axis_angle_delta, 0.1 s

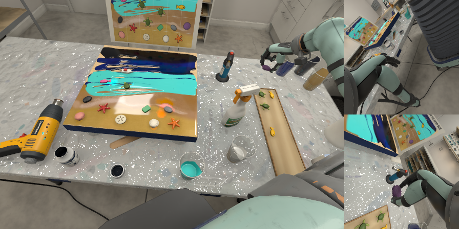R 416 -588 209, 1 -8 -100, 99 16 0, 19, tips 13 17 105, 12 60 105, 6 36 57. L 271 517 101, -7 -3 -100, -41 91 0, 81, tips 13 16 100, 18 -95 101, 3 -95 102. Base. Head -25 50. Camera 117 -32 610, 49 -27 -83, -42 -91 5

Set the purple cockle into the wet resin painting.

right position: 1.2 1.1 0.3; rotation: -0.14 -0.34 -0.93 1.0; gripper: 0.4; thumb: 0.0 0.5 -0.1; index: 0.1 -0.5 -0.1; middle: 0.0 0.0 0.0
left position: 0.0 0.0 0.0; rotation: -0.99 0.00 0.12 0.1; thumb: 0.0 0.0 0.0; index: 0.0 0.0 0.0
base: 0.0 0.0 0.0
head: 0.1 -0.1
